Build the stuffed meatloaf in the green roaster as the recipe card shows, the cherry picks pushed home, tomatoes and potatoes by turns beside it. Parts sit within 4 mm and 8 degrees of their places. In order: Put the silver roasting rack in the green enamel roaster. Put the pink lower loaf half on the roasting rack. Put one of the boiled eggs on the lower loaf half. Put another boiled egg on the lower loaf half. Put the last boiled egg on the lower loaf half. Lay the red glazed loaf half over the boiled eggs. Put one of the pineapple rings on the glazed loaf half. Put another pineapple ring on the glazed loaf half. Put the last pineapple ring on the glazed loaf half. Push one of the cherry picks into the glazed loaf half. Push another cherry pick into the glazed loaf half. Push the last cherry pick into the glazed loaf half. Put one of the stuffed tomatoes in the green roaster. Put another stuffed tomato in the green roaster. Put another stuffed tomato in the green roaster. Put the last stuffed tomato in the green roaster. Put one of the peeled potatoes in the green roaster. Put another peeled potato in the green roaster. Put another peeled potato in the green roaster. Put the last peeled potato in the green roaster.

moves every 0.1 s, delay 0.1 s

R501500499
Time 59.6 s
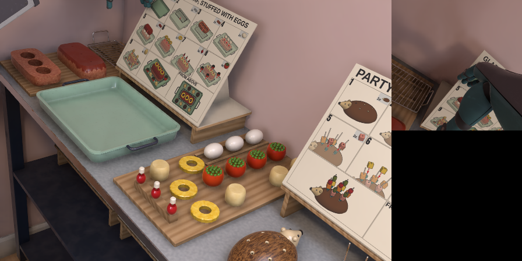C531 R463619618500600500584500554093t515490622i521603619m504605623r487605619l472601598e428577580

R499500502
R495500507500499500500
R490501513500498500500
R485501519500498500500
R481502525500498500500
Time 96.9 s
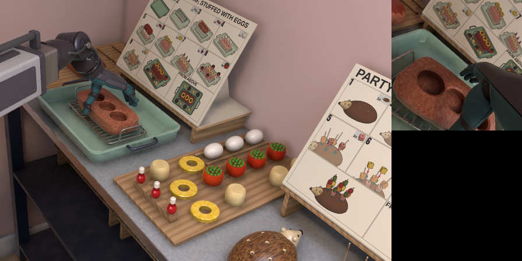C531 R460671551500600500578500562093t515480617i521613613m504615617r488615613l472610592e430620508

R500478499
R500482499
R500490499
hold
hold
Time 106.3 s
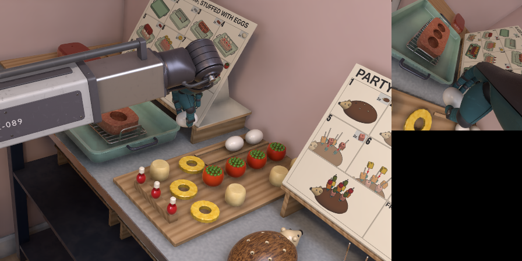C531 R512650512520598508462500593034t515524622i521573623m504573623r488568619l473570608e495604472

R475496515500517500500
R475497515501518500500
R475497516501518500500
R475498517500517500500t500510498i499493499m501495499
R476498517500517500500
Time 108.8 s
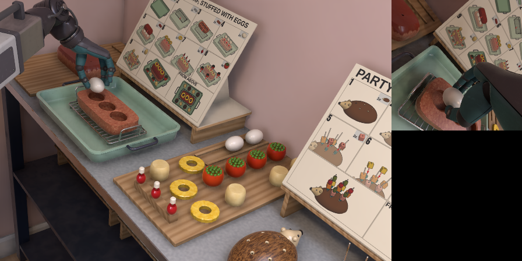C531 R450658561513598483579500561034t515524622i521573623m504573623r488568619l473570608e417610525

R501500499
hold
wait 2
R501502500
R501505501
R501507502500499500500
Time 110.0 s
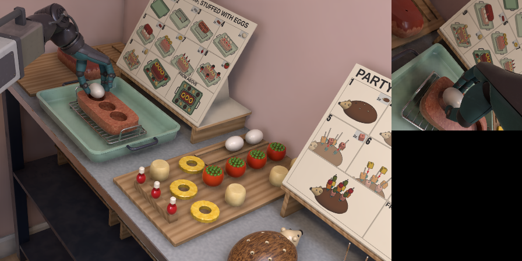C531 R450663562513598483579500562034t515524622i521573623m504573623r488568619l473570608e417614526

R501504500t501511497m500495499
R501503499
hold
hold
hold
Rt501505499i500497500m500497499
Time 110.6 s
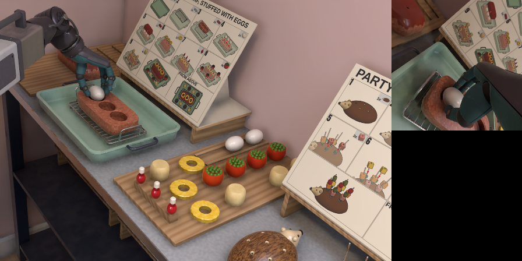C531 R449665562513598483579500562034t516524622i521573623m504573623r488568619l473570608e417616526

Rt499500500i501500500m500501500
Rt500499500i500501500r500501500l500501500
Rm500501500
Rt500499500i499501500m500501500r500502500l500502500
Ri500501500m500501500r500502500l500502500
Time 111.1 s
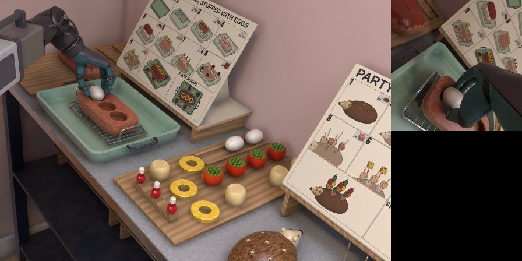C531 R449665562513598483579500562038t516522622i521574623m504575623r488568619l473570608e417616526

Rt500495500i500505500m500505500r500506500l500506500
Rt500492500i500508500m500506500r500511500l500510499
Ri500506500r500510500l500509499
Rl500506499
Ri500499500
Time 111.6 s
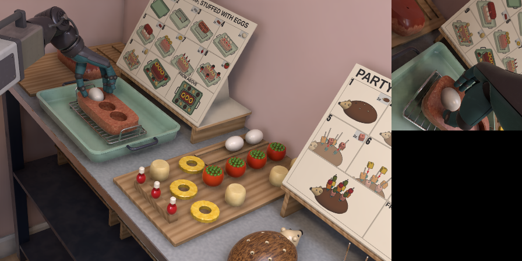C531 R449665562513598483579500562051t515515622i521581623m504581623r488579620l473581607e417616526

Ri500499500
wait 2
R501494500
R502487499
R502479498
R503474497500499501500
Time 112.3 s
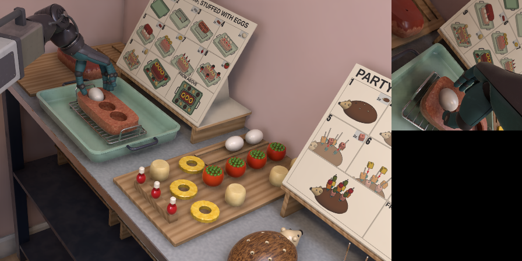C531 R450662562513598483579500562053t515513622i521581623m504581623r488581619l473583606e417614526

R509472492500496500500
R515474486500493500500
R522482478501488500500
R528490472501484500500
R533496468500482500500
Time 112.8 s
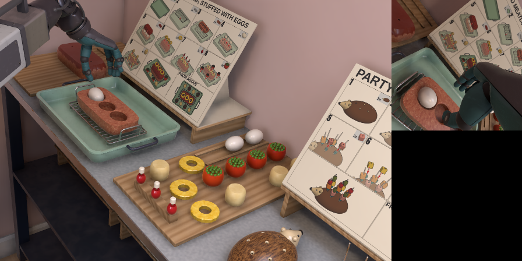C531 R455649556515598485572500570053t515513622i521581623m504581623r488581619l473583606e423603518

R535498467500482500500
R535498467500482500500
R535498467500482500500
R535499467500482500500
R536500468500483500500
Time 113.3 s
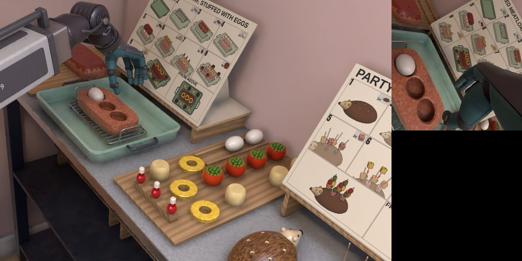C531 R474648540519598491544500590053t515513622i521581623m504581623r488581619l473583606e442602497

R535501471500483500500
R534502474500482500500
R532502477500482500500
R529501480500482500500
R528501482500482500500
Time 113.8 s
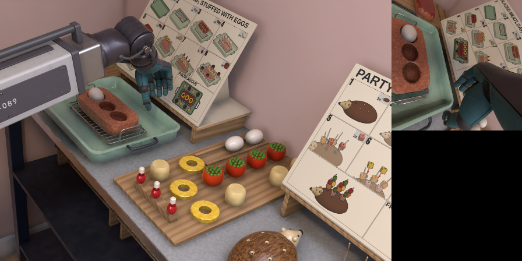C531 R492648526520598498513499599053t515513622i521581623m504581623r488581619l473583606e464603483

R528501483500482500500
R529502484499482500500
R529503485499482500500
R530504485500483500500
R530505486500483500500
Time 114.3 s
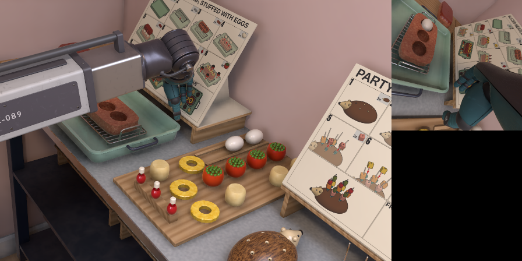C531 R505649519520598504482499598053t515513622i521581623m504581623r488581619l473583606e485603476

R530504487500482500500
R529503488500482500500
R529504492500483500500
R530506496499484500500
R534508504499490500500
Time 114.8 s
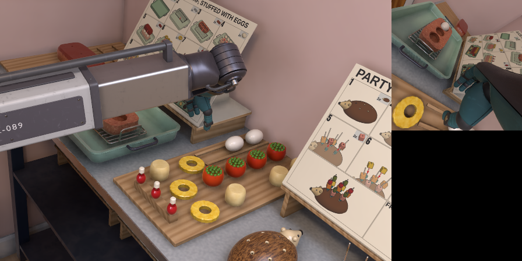C531 R522651513518598512448499586053t515513622i521581623m504581623r488581619l473583606e509605474

R537510512500496500500
R535511518500498500500
R530511520
R524514519500499500500
R520517516
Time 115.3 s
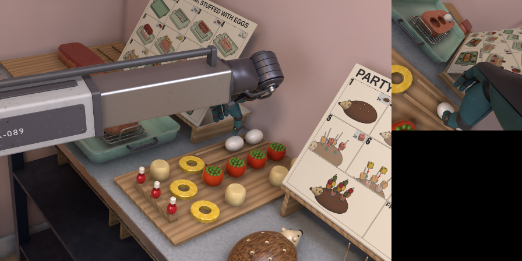C531 R538656519516598513439499579053t515513622i521581623m504581623r488581619l473583606e529609483

R514521511
R508523506500500499500
R503521502
R501519500
R500515499
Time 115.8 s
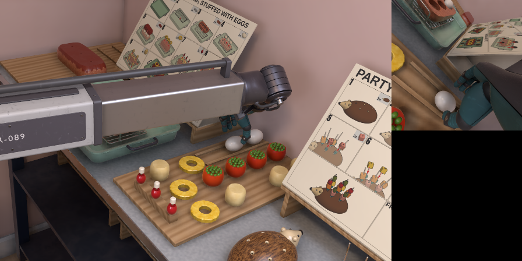C531 R546667526516598513439499579053t515513622i521581623m504581623r488581619l473583606e535618488

R500512499
R500509499
R501506500
R501503500
hold
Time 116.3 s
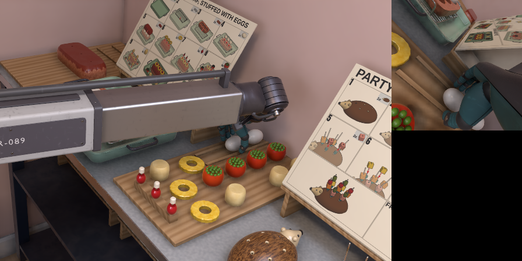C531 R546673525516598513439500579053t515513622i521581623m504581623r488581619l473583606e535623488

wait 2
Rt500504500i500495500m500496500r500497500l500497501
Rt500507500i500494500m500493500r500493500l500493501
Rt499510500i500494500m500493500r500490500l500491502
Rt499508500i500495500m500495500r500495500l500497501
Ri500496500m500495500r500496500l500497500
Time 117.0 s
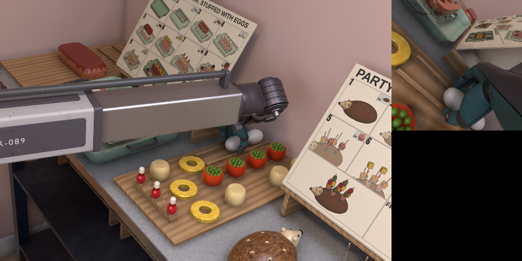C531 R546674525516598513439500579040t515520622i521575623m504575623r488575620l473576607e535624488

Rt500499499i500501500m500499500l500496500
Rt501504498i500499500m500499499r500496500l500495500
Rt501509497i500496500m500498499
Rt501511497i500494499m500496499
hold
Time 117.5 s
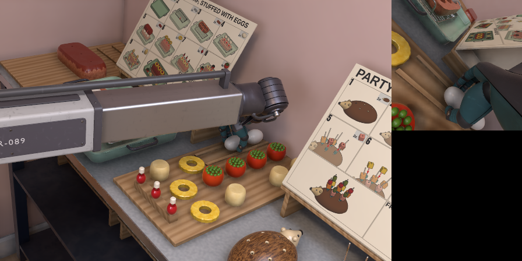C531 R546674525516598513439500579036t515523621i521574623m504574623r488569620l473571608e535624488

Rt500510498i500492499m500494499r500498500l500498500
hold
Ri500493499
hold
hold
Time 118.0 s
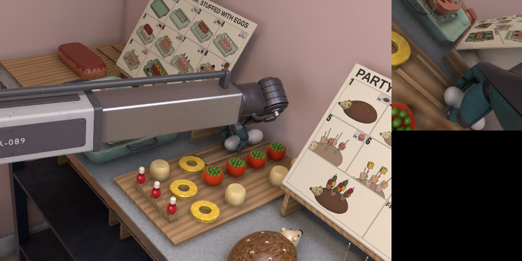C531 R546674525516598513439500579034t515523621i521572623m504572623r488567620l473569608e535624488

Rt500506499i500497500m500498500
Rt500501500i500500501m500501500
Rt500499500i500501500r500501500l500501500
hold
Rt500499500i500501500m500501500r500502500l500502500
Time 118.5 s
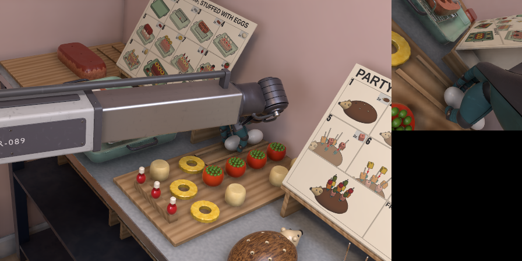C531 R546674525516598513439500579036t515522622i521573623m504574623r488567620l473569608e535624488

Rt500499500i500501500r500502500l500502500
Rt500495500i500504500m500505500r500505500l500505500
Rr500508500l500507500
Rt500497500r500509500l500509499
hold
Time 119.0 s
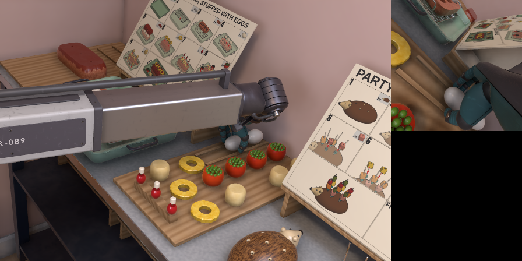C531 R546674525516598513439500579045t515518622i521577623m503578623r488573620l473575608e535624488

hold
hold
R501498499
R501497499
R501496499
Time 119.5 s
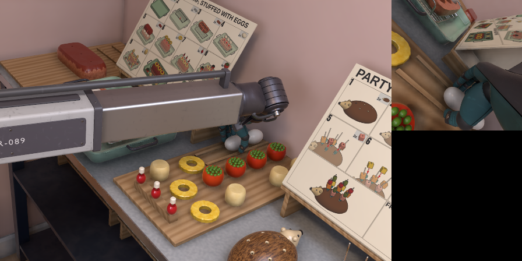C531 R546673525516598513439500579047t515517622i521578623m503579623r488579620l473581607e535623488

R501497500
R501498500
hold
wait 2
Rt500504500i500496500m501496500r500496500l500497501
Rt500506500i500495500m501494500r500495500l500495501
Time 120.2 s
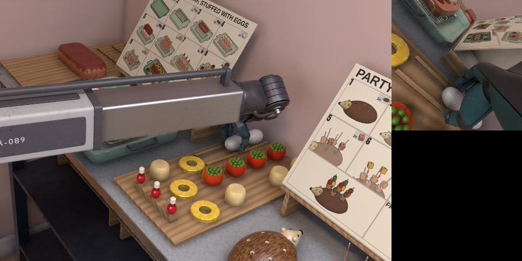C531 R546672525516598513439500579047t515517622i521578623m504579623r488579620l473581607e536622488

Ri500495500m500494500r500495500
Rt500504500i500495500m500495500r500495500l500495501
Rt500499500i500499500m500499500r500496500l500495500
Rt500504499i500497499m500499499r500495500l500494500
Rt501510498i499495499m500498499
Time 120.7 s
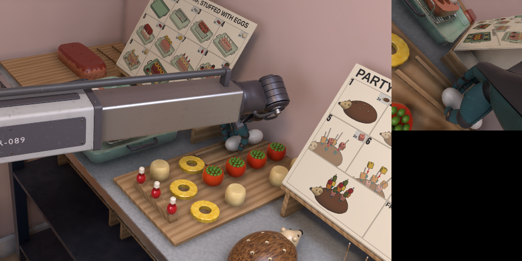C531 R546672525516598513439500579037t515521622i521573623m504573623r488571620l473572608e536622488

Rt501513497i499494499m500497499
Rt501511497
Rt501511497i500493499m500495499r500499500l500499500
Ri500492499
Rt500510498
hold
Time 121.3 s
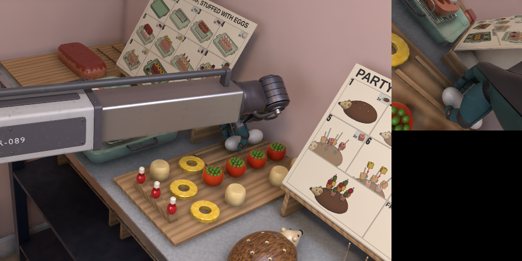C531 R546672525516598513439500579034t515523621i521573623m504572623r488567620l473569608e536622488

R501498499
R501496499
R501493499
R500491500
R500489500
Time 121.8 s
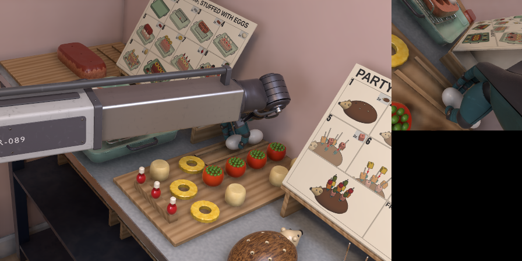C531 R546671525516598513439500579034t515523622i521572623m504572623r488567620l473569608e536621488

R500487500
R500489499
hold
R501499500
R501500500
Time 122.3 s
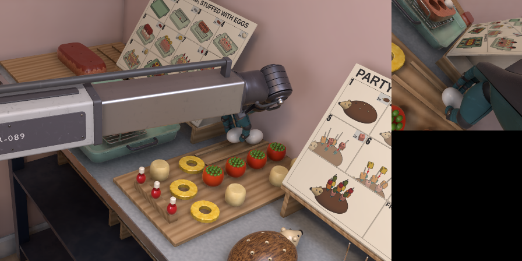C531 R546666525516598513439500579034t515523622i521572623m504572623r488567620l473569608e536617488

hold
R499497499
R497492497
R494485494
R490479491
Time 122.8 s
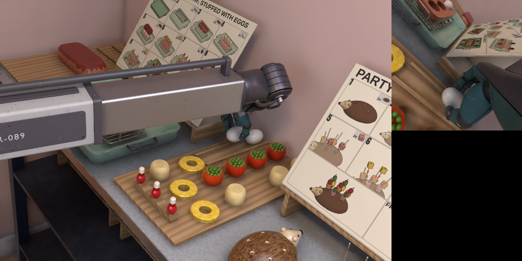C531 R546664525516598513439500579034t515523622i521572623m504572623r488567620l473569608e535615487

R482476486
R474477481500502500500
R466481477500504500500
R461485474499505500500
R460489478499506501500
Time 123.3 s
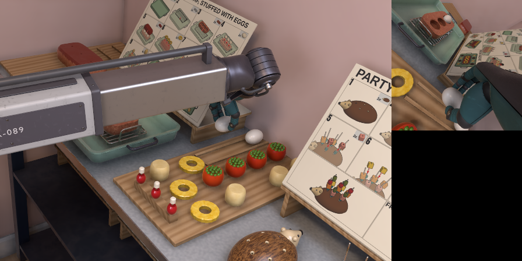C531 R534653516517598513441500581034t515523622i521572623m504572623r488567620l473569608e523606479

R462491486500508501500
R466494495500511501500
R472497503500515501500
R476498508500517500500
R477497510500518500500
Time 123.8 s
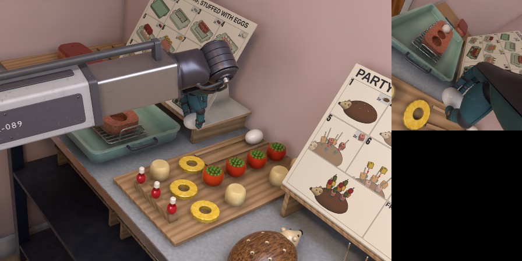C531 R517649509519598510454500589034t515523622i521572623m504572623r488567620l473569608e499603470

R476497512500518500500
R476498514500518500500
R477498514500518500500
R477499515501518500500
R477499516501518500500
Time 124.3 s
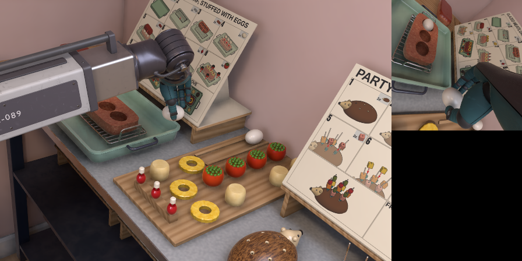C531 R502648515521598502490501599034t515523622i521572623m504572623r488567620l473569608e478602474

R477499516500517500500
R477499516500517500500
R478499516500518500500
R477499517500518500500
R475499521500518500500
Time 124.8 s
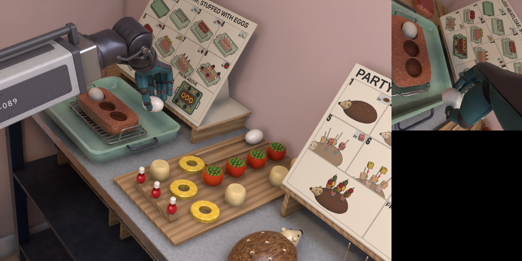C531 R491647522520598496520500598034t515523622i521572623m504572623r488567620l473569608e459602481

R472500525500518500500
R472501526500518500500
R473502526501517500500
R476502525501516500500
R478501523500515500500
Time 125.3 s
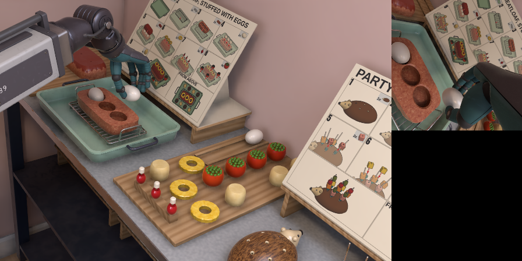C531 R474647535518598489554500584034t515523622i521572623m504572623r488567620l473569608e440602495

R481501522500514501500
R484503519500513501500
R486506515500512500500
R489509512500510500500
R491513510500506500500
